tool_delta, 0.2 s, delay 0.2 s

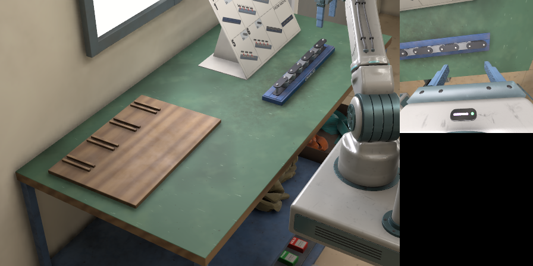R 399 891 1902, 0 100 1, 55 -1 83, 86. Base. Camera 1058, -1 58 82, 100 2 0

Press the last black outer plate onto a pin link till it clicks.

done
